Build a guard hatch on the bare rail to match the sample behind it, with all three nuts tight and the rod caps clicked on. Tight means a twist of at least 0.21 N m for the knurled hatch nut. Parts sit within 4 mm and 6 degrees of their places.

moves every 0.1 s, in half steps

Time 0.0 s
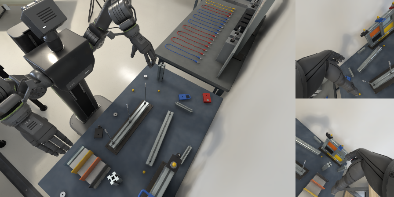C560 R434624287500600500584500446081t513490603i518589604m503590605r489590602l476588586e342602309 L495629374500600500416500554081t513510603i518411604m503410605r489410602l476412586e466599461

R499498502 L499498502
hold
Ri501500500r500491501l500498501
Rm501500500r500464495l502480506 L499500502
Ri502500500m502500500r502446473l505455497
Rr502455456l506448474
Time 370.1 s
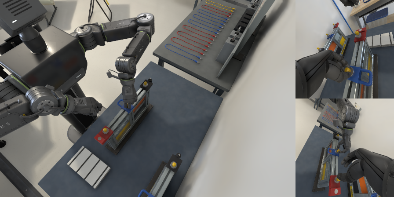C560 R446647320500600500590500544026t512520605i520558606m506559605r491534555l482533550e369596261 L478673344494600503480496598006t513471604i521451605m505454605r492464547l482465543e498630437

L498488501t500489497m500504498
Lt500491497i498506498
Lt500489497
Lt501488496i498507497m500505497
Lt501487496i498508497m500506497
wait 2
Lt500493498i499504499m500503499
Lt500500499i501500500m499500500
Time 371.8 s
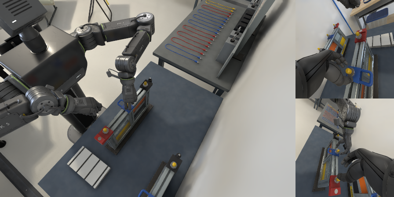C560 R446647320500600500590500544026t512520605i520558606m506559605r491534555l482533550e369596261 L478672343495600503480496598035t512484605i520437605m505437605r492466551l482467546e498629437

Lt500505500r500500502l500500501
Ll500500501
Ll500500501
Lr500500502l500500501
L498490501l500500501
L498472501r500501503l501501503
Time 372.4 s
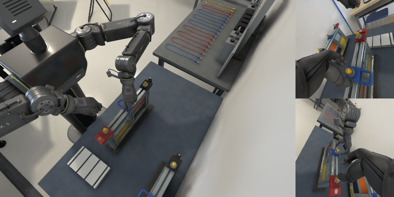C560 R446647320500600500590500544026t512520605i520558605m506559605r491534555l482533550e369596261 L478672344494600503480496598045t512490605i520432606m505432605r492466554l482467548e498629437

L498448501
L497428503e496464499
L497422503e496462499
L496430501e497468497
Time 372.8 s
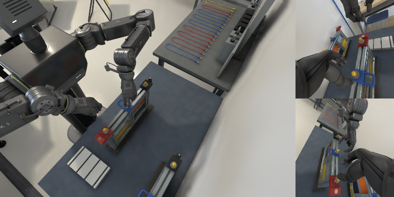C560 R446647320500600500590500544026t512520605i520558605m506559605r491534555l482533550e369596261 L478661344495600503480496598045t512490605i520432606m505432605r492467556l483468550e497624437

L498450501e498476499
Le499490496
hold
L498498501
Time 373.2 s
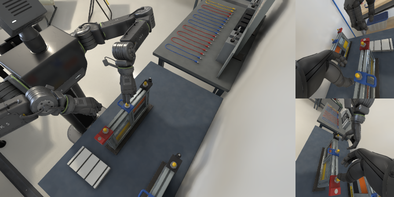C560 R446647320500600500590500544026t512520605i520558606m506559605r491534555l482533550e369596261 L478655344495600503480496598045t512490605i520432606m505432605r492467556l483468550e497621437

hold
hold
hold
hold
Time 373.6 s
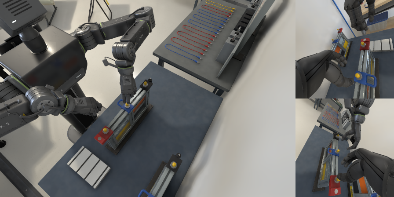C560 R446647320500600500590500544026t512520605i520558605m506559605r491534555l482533550e369596261 L478655344495600503480496598045t512490605i520432606m505432605r492467556l483468550e497621437

hold
hold
hold
hold
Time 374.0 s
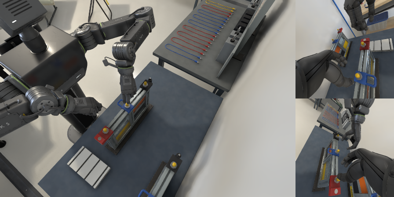C560 R446647320500600500590500544026t512520605i520558605m506559605r491534555l482533550e369596261 L478655344495600503480496598045t512490605i520432606m505432605r492467556l483468550e497621437

done
